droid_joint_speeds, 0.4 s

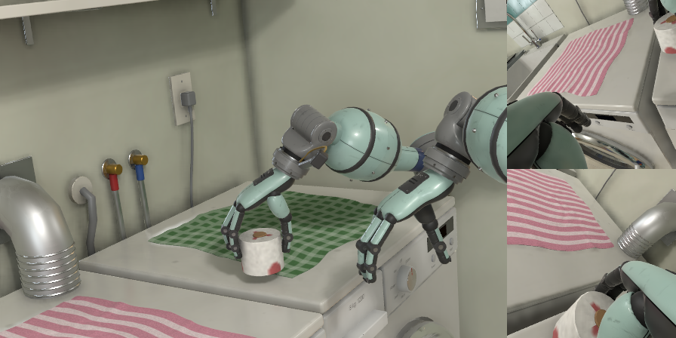R joints 51 27 -32 85 25 -87 33, 685 -250 62, 0 -1 -100, 99 -16 0, 65, tips 16 9 125, 21 89 125, 4 90 125, -13 84 122. L joints 85 21 -89 110 48 -91 89, 525 -8 93, 0 0 -100, -100 0 0, 96, tips 15 12 123, 21 -106 124, 4 -106 125, -13 -107 122. Torso joints 376. Camera 893 966 501, -16 -96 -24, -98 19 -10

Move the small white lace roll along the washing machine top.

[0.32, -0.07, 0.04, -0.81, 0.05, 0.35, -0.33, 0.48, 0.000, 0.000, 0.000, 0.000, 0.000, 0.000, 0.000, 0.000, 0.000, 0.000, 0.000, 0.000, 0.00, 0.00, 0.00, 0.00, 0.00, 0.00, 0.00, 0.00, 0.000, 0.000, 0.000, 0.000, 0.000, 0.000, 0.000, 0.000, 0.000, 0.000, 0.000, 0.000, 0.000]
